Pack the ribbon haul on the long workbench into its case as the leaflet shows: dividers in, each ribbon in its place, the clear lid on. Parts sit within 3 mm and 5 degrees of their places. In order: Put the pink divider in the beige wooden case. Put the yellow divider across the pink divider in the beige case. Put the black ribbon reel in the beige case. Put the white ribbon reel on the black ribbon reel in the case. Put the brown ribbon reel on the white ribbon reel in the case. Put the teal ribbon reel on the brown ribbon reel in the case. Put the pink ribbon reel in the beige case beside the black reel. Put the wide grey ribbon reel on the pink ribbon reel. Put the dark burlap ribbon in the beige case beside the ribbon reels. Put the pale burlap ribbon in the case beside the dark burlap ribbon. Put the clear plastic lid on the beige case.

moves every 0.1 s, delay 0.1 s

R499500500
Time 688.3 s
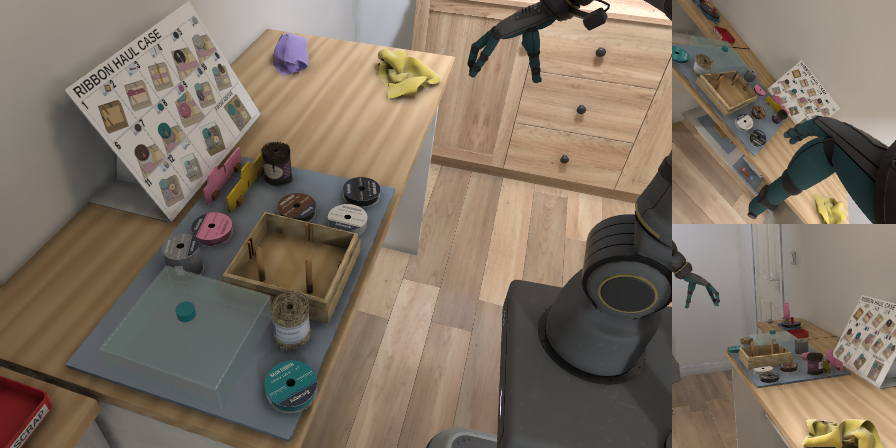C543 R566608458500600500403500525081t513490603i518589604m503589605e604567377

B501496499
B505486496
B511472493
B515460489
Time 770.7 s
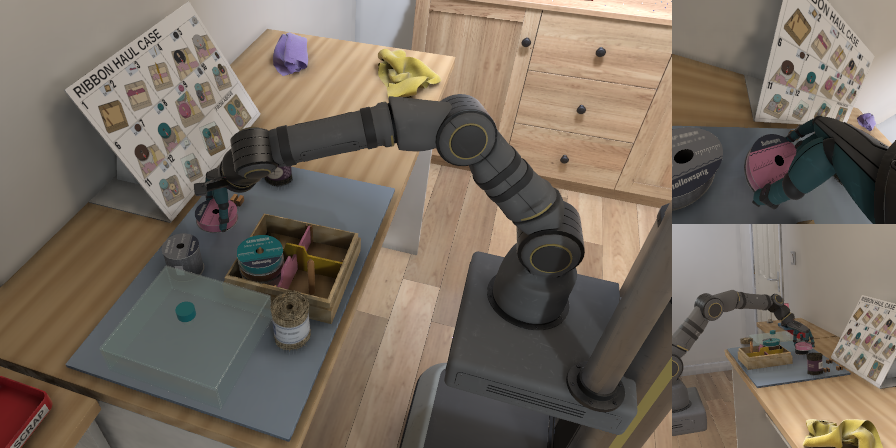C543 R445667442481598491456500590048t513498604i513581606m505537554e547615429

R551466462500499499500
R553472460
R554476459
R556482458
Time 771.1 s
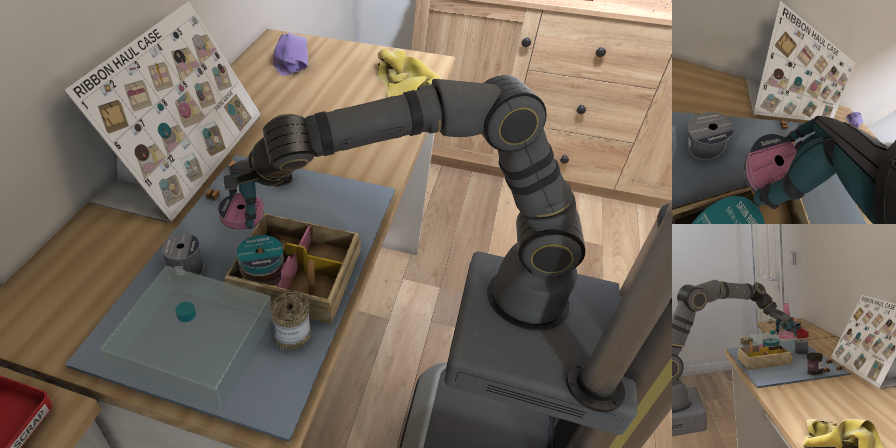C543 R460655430481598491455499589049t513498604i513581606m505538553e561606425

R556487458500499499500
R555496459
R551504462
R540513470
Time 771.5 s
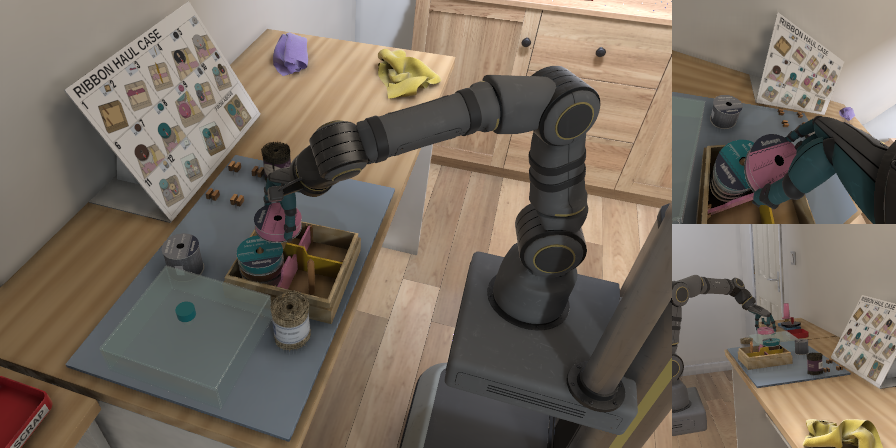C543 R477650417481598491454499589049t513498604i513581606m505538553e576601421

R528517479
R515515489
hold
hold
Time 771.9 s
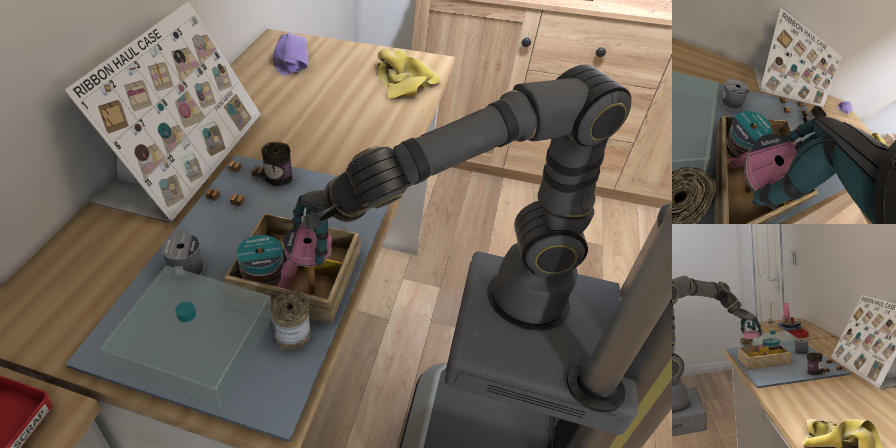C543 R488655409481598491454500589049t513498604i513581606m505538553e584600419

hold
hold
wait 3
R499500501t502519500
hold
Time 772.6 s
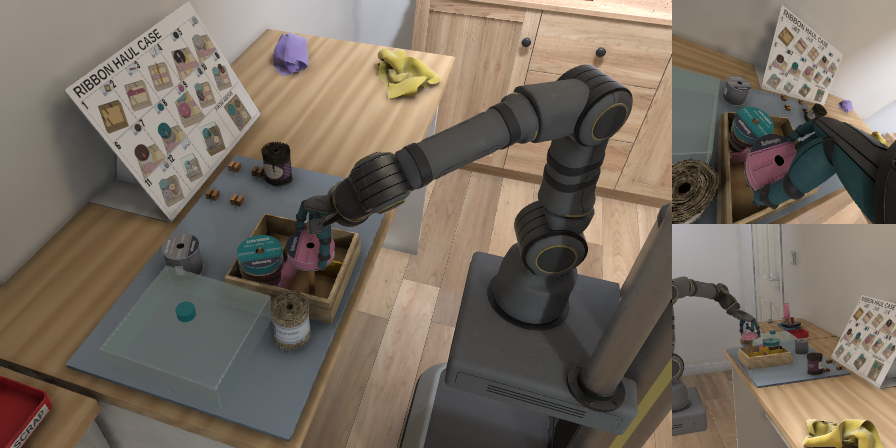C543 R488656408482598491454500589049t513498604i513581606m505538553e584600419

hold
hold
R500506501
R500513501
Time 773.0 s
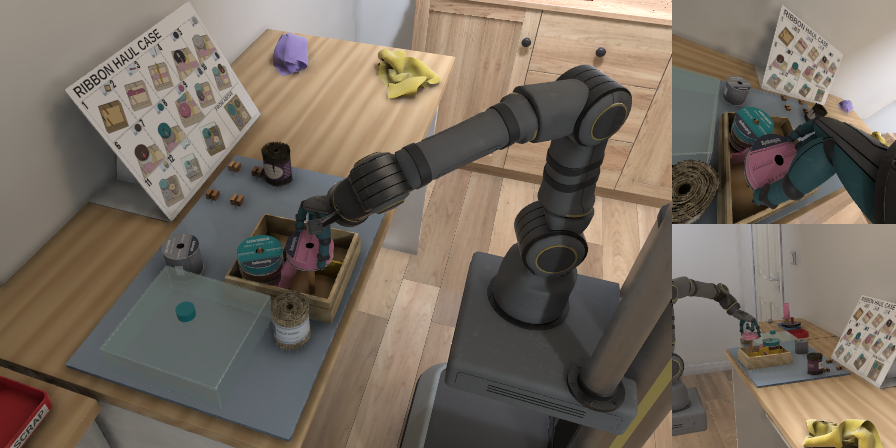C543 R488656408482598491454500589048t514499604i513581606m505538553e583600419

R500519501
R500522501
R500528501
R500534500
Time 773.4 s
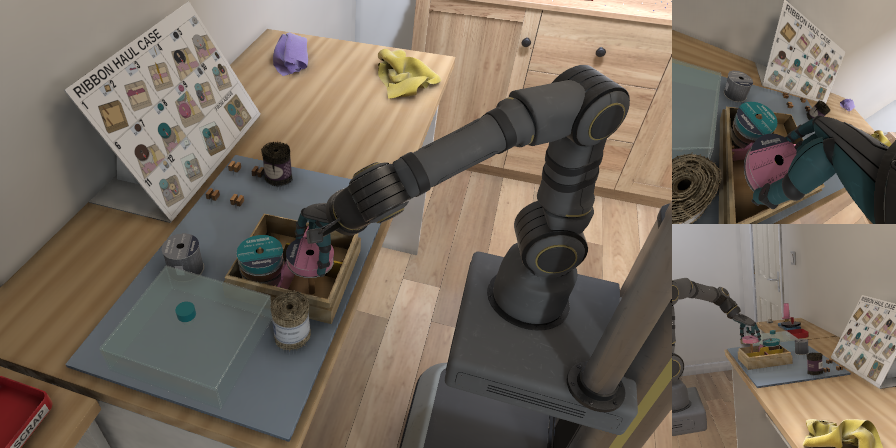C543 R488661408482598491454500589048t514499604i513581606m505538553e583600419

R500539501
R500539500
R500533501
R500526501t500514501i500487501
